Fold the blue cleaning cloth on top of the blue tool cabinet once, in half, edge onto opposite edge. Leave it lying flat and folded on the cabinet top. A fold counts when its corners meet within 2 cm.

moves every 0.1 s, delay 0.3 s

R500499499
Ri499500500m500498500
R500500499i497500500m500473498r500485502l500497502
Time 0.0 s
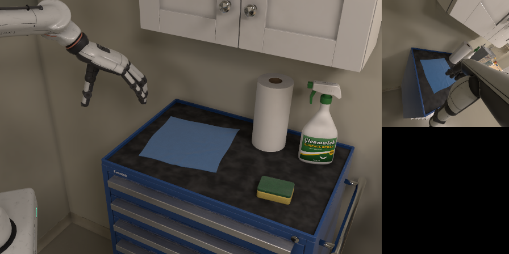C532 R439655541500600499596501528136t521485675i530648677m506649678r482650673l460647646e356575439

Ri494500500m501437479r501441491l502469509
Ri493500499m502425446r502417458l509424494
Rm503449440r503434425l510416453
Rm502480460r502472437l506450436
Rm501496486r501496470l501489454
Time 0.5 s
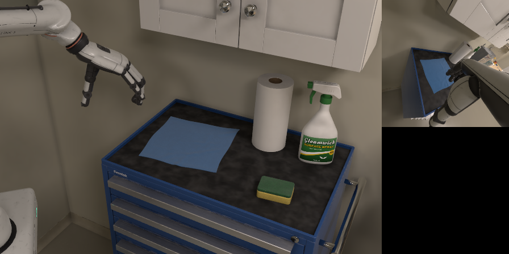C532 R439655541500600499596501528125t521485675i526649677m506613672r482622674l461636651e356575439

Rm500499492l500502481
Ri500501500m500500494r500500497
R501500499500499500500t500506501i500496500l501501496
R502501499500498500500t500511501i500490500
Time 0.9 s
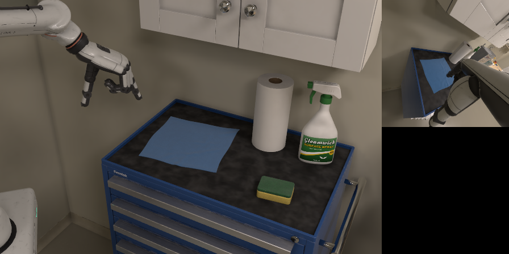C532 R439655541500600499596501527097t521484675i522643678m509562613r485557598l470553597e357575439

R503503499500496500500t500514501i500488500
R504505499501494499500t500513500i500489500
R506507500501492499500t500512500i500488500
R508509500501490499500t500512500i500489500
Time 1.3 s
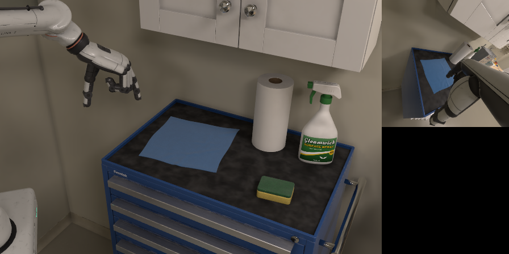C532 R439655541500600499596501529087t522491676i522637678m509562606r485557594l470556585e356575439

R509510500501489499500t500512500i500489500
R509511500501488499500t500511500i500488493
R509512501501488499500t500509498i500488488
R510513502501489499500t500509492i501489480
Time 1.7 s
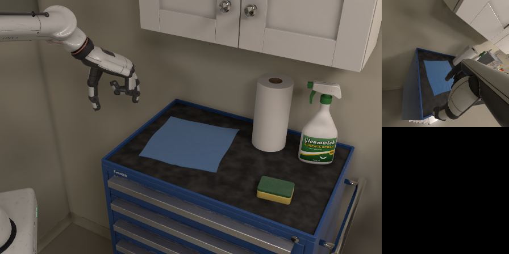C532 R442659542501600499592500540062t522508677i522621678m509562606r485557593l470556585e356575439

R510513503502489499500t501510484i502490486
R510513503502489499500t500506488i502490493
R511514504501489499500t500504491i501497499
R511514506501489499500t501507492i500496499
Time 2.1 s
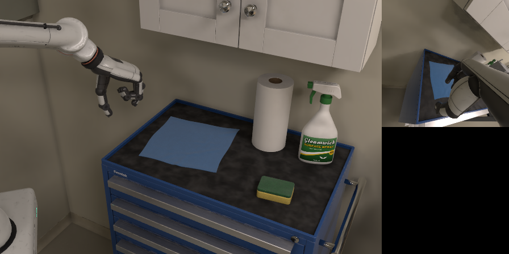C532 R446664543501600500583499556039t522522674i522604664m509562606r485557593l470556585e356575442

R512516508502489499500t502510495i500499499
R513516509502489499500t500504501i501493498m500500498r500501499l500500499
R514517512502488499500t500498499i500498500m500500499r500501500l501500500
R515518515502488499500t500499498m500500501
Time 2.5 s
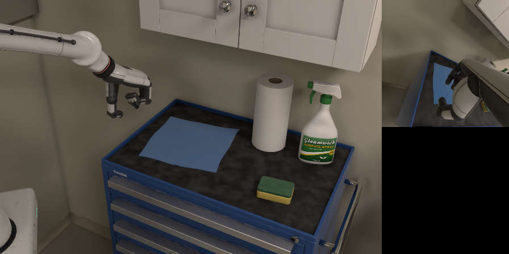C532 R450671545502600501572498570026t523531658i524596657m509562606r485557593l470556585e360574447

R515520518501489499500m500500501r500500501
R515520520501490500500t501505499
R515518522502491500500t501508498i501495498m500500499r500500499l500500499
R515517524502492500500t501513496i502489496m500500495r500500496l500500496
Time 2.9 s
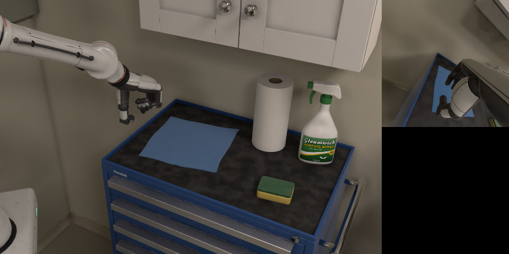C532 R456678551502600503558496582021t523535656i524593656m509561605r486557593l470556585e369574456

R514516525501493500500t500501500i500501500m500500501r500500501l500499500
R513514526501494500500t500496502i499506502r500500502l500500502
R513513527501495499500
R513513528501496499500
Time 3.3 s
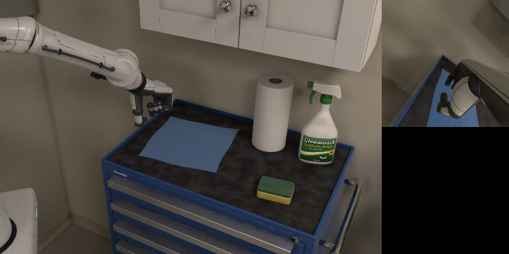C532 R463687561502600503546496589009t524544653i525588654m509561603r486557592l470556583e382577466

R512512529501496500500
R511510528500497500500
R510509527500498500500
R508507525
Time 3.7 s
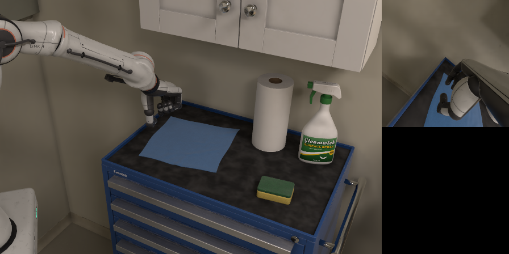C532 R470694573501600502538497592016t524540655i524593656m509561606r486557594l469556585e392583476

R507506522500500500500
R506504519
R505503516500500500500
R504502513
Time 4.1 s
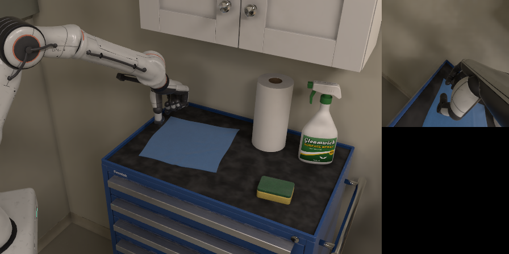C532 R474699584500600501535499594016t524540655i524593656m509561606r486557594l469556585e400590486

R503502509500500500500
R502501506
hold
R499498500
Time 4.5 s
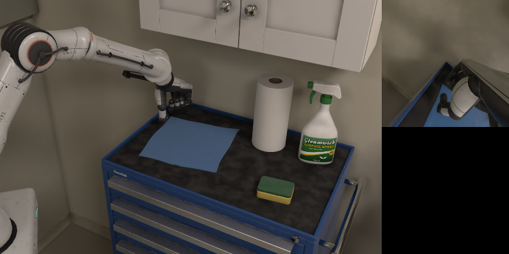C532 R477701591499600500535501594016t524540655i524593656m509561606r486557594l469556585e404595491

hold
hold
R500499499
hold
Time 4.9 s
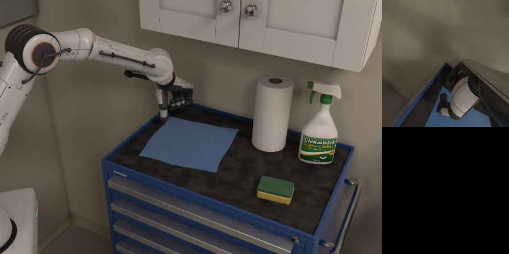C532 R478702594499600499535501594016t524540655i524593656m509561606r486557594l469556585e405596493

hold
R499498498
hold
R500498498
R500498498
hold
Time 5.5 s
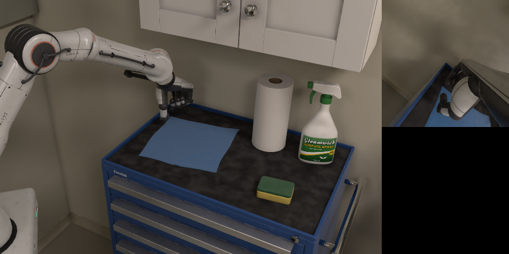C532 R478702594499600500535501594016t524540655i524593656m509561606r486557594l469556585e405596493

R499499499
R500501499499499500500
R501503500
R501504500
R501504499
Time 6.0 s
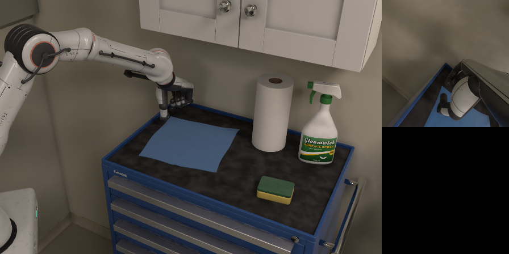C532 R478702593499600500535501594016t524540655i524593656m509561606r486557594l469556585e405596492

R502503499
R502503500
R502503501
R502503501
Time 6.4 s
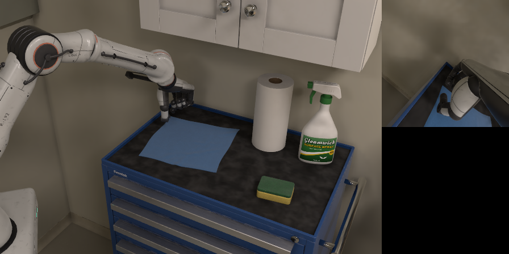C532 R478703594499600498534502594016t524540655i524593656m509561606r486557594l469556585e406597493

R502503501
R502503500
R502503500
R503503501
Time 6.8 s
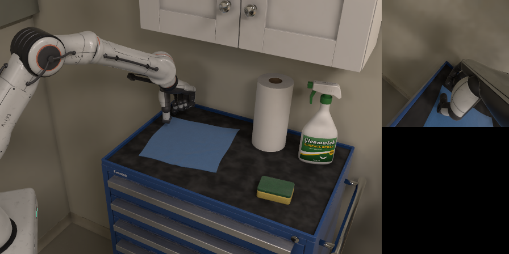C532 R480705595499600499534502594016t524540655i524593656m509561606r486557594l469556585e407599495

R503503501
R498499498
hold
hold
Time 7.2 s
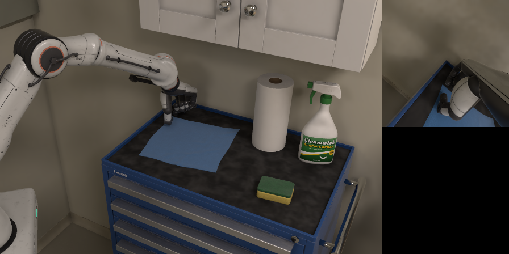C532 R481707595499600499534502594016t524540655i525593656m509561606r486557594l469556585e408600495

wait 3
Ri499500501
Rt499500500
R499500499
hold
hold
Rt501505500i501495500
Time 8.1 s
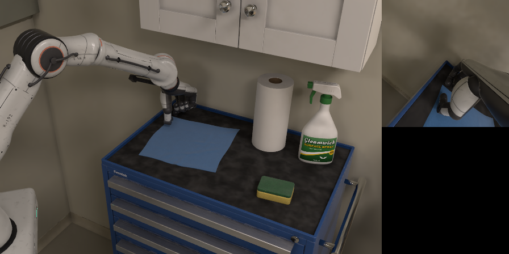C532 R481707595499600499534501594016t524540655i524593656m509561606r486557594l469556585e408600495

R499500498
Ri501495500
Rt500502500i500495500
hold
Rt500502500i500495500
R499501499t500503500i501496500
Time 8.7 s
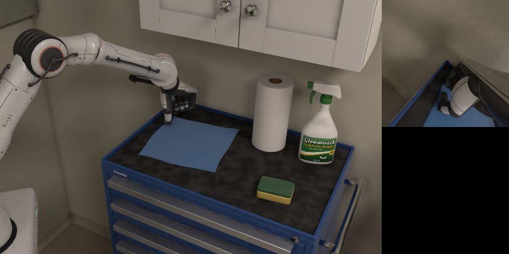C532 R481707595499600499534501594009t525544655i525588656m509561606r486557594l469556585e408600495

Rt500504500i501496500
Rt500504500i500496501
Rt500503500i500496501
Rt500503500i500496500
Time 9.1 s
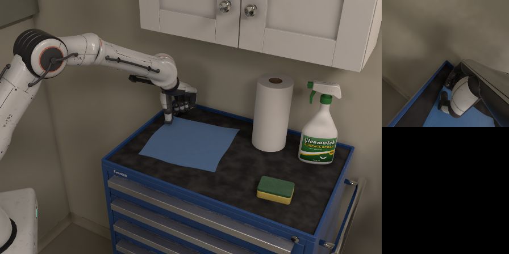C532 R481707595499600499534501594004t524547654i526583656m509561606r486557594l469556585e408600495

R499502498t500504500i500495500
hold
R499501498t500501500i500499500m500501500
Rt501509496i501492496m500501498r500500498l501500498
Rt502517491i503484491m500499495r500500496l501501496
Rt503522488i504479487m500500495r500500496
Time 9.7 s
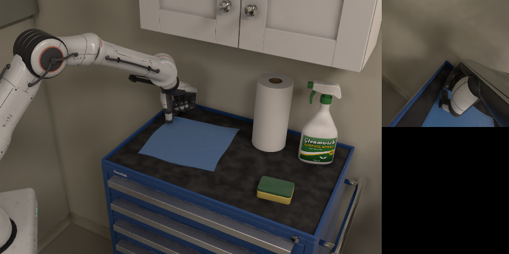C532 R481707595499600499534501594000t524551655i526579657m509561606r486557594l469556585e408600495

Rt503519490i504482489m500500495r500500496l501501496
Rm500500495r500500496l501501497
R500500499i503483490m500500496r500501496l501501497
Rm500500496r500501496l500501497
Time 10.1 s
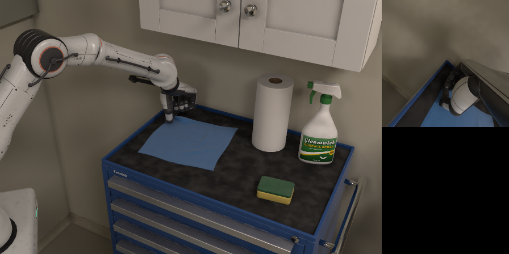C532 R481707595499600499534502594000t524555653i527575655m509561600r486557590l470557581e408600495

R500501499m500500496r500501496l500501497
Rm500500496r500501496l500501497
Rm500501496r500501496l500501497
R499501498l500501497
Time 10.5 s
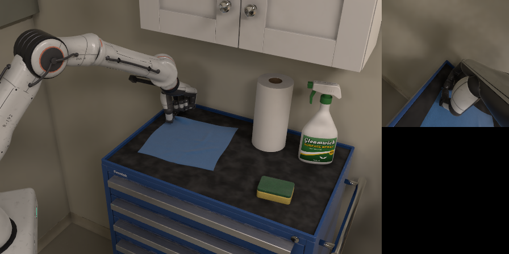C532 R481707595499600499534501594000t525556653i527575655m509562594r486558585l470558577e408600495

Rm500502498r499502498
hold
Rr499502499
hold
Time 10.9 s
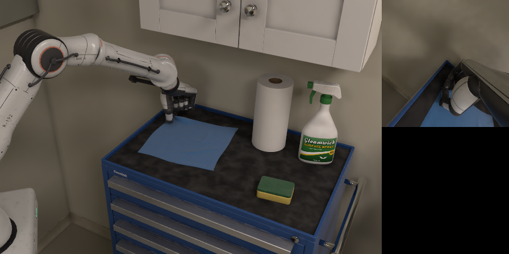C532 R481707595499600499534501594000t525556653i527575655m509562590r486559581l469559573e408600495

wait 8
R499495498501500499500
R498490496502500499500
R497482493504501498500t503519490
R495476489505501498500i504482489
R492473482504500498500
R489475475504500499500i504482489
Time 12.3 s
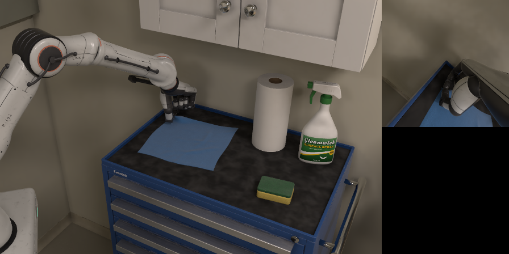C532 R481706595500600500534500594000t525556653i527575655m509564589r485561579l469560572e407599494

R488481472
R487487471501500500500
R488494475
R491498480
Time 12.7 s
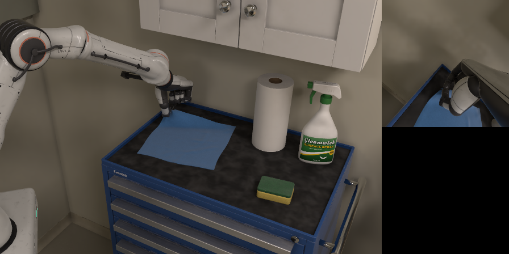C532 R478697590503600506534493594000t524556653i527575655m509564589r485561579l469560572e401590486

R494500485
R496499490
R497499494
hold
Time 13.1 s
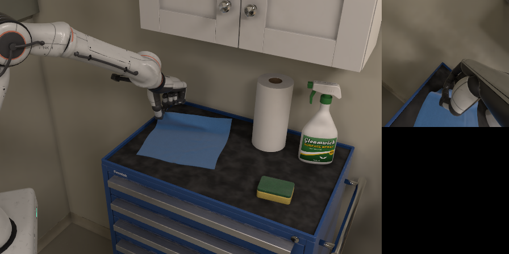C532 R473692578504600509535490593000t525556653i527575655m509564589r485561579l469560572e394584478

hold
hold
hold
hold
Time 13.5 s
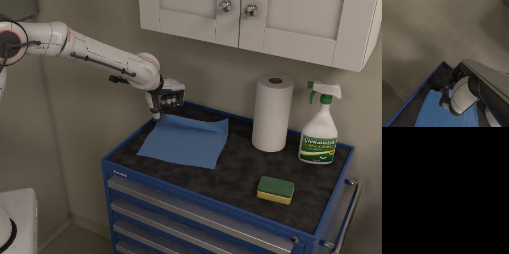C532 R472692575504600508535491593000t525556653i527575655m509564589r485561579l469560572e393583477

hold
hold
hold
hold
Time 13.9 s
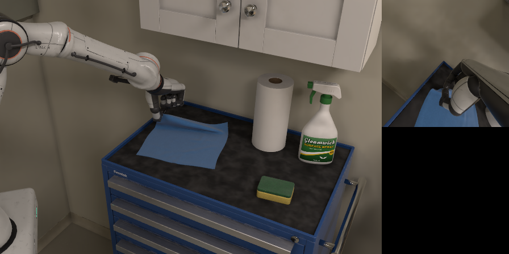C532 R472692575503600508535491593000t525556653i527575655m509564589r485561579l469560572e393583477

hold
hold
hold
hold
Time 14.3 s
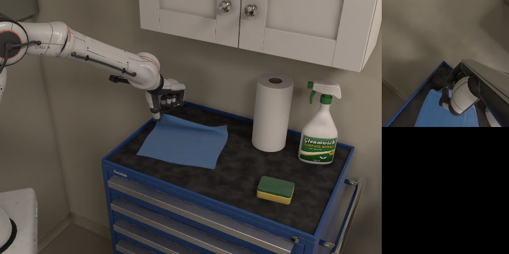C532 R472692575503600508535491593000t525556653i527575655m509564589r485561579l469560572e393583477

hold
hold
hold
hold
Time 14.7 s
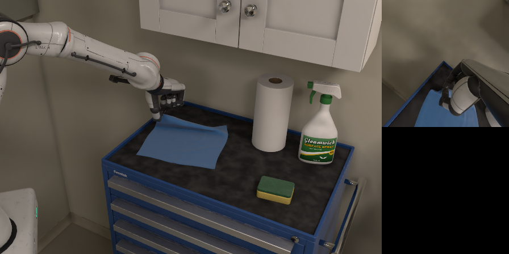C532 R472692575503600508535491593000t525556653i527575655m509564589r485561579l469560572e393583477

hold
hold
hold
hold
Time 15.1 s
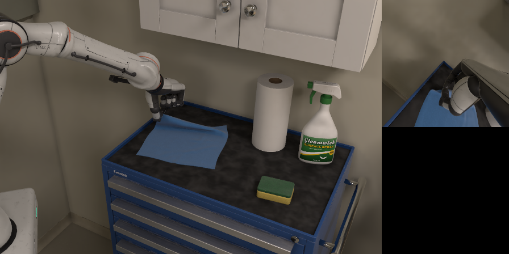C532 R472692575503600508535491593000t525556653i527575655m509564589r485561579l469560572e393583477

hold
hold
hold
hold
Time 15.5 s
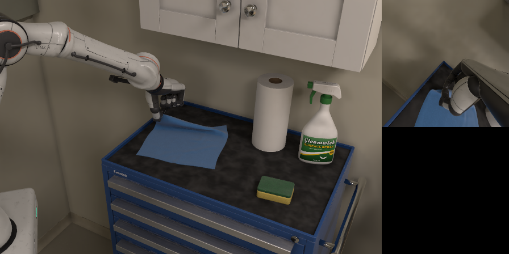C532 R472692575503600508535491593000t525556653i527575655m509564589r485561579l469560572e393583477

hold
Rt502519490
hold
hold
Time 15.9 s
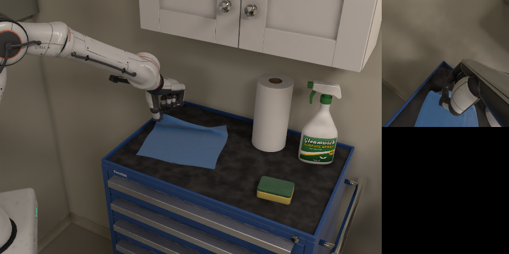C532 R472692575503600508535491593000t525556653i527575656m509564589r485561579l469560572e393583477

hold
hold
hold
hold
hold
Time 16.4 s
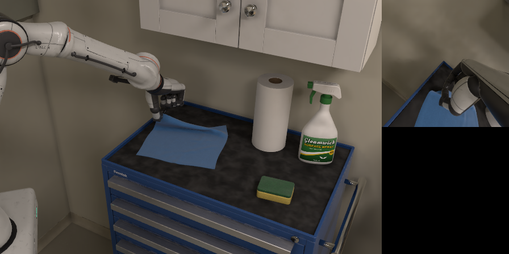C532 R472692575503600508535491593000t525556653i527575656m509564589r485561579l469560572e393583477

hold
hold
hold
hold
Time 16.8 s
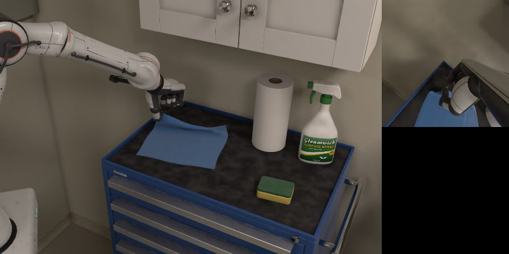C532 R472692575503600508535491593000t525556654i527575656m509564589r485561579l469560572e393583477

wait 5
Ri504481489
hold
hold
Rt502520489
hold
hold
hold
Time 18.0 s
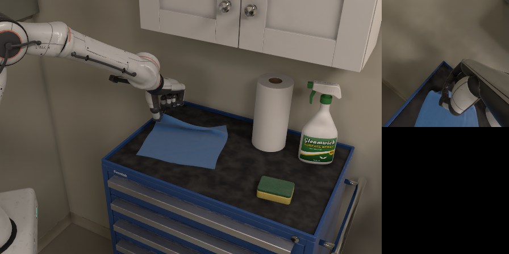C532 R472692575503600508535491593000t525556654i527574656m509564589r485561579l469560572e393583477

hold
hold
hold
hold
